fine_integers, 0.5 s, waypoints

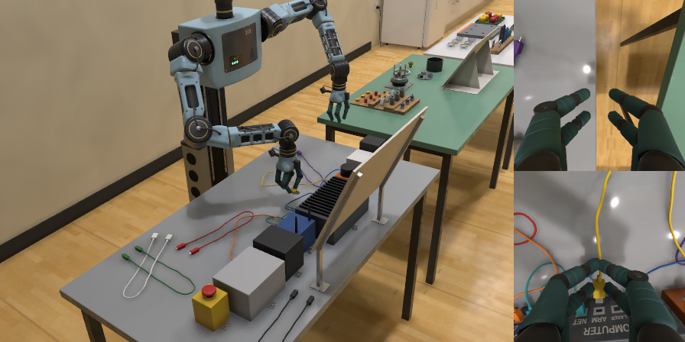R 406 -129 80, 0 -1 -100, 15 99 -1, 0, tips 19 -6 130, 19 4 131, -19 13 130, -19 -14 130. L 298 419 121, 0 0 -100, 0 100 0, 24, tips 19 20 131, 19 -20 131, -19 -21 131, -19 21 131. Base. Camera 1325 -1434 1051, -55 68 -49, 79 61 -6
40581,-12907,7960,-2327,-31291,168,0,1872,-600,13019,1857,371,13053,-1857,1297,13047,-1857,-1405,13020,29758,41918,12104,73,-31395,1,2431,1864,2041,13127,1857,-2010,13072,-1857,-2055,13099,-1857,2087,13119,0,0,0

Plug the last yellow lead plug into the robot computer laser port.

44551,-10719,4777,-7,-31445,-1,0,1838,2247,10953,1857,-3642,9407,-1857,-2836,9863,-1857,2765,9939,29760,41927,12080,71,-31401,2,2443,1864,2103,13128,1857,-2023,13078,-1857,-2127,13140,-1857,2113,13103,2,0,-1
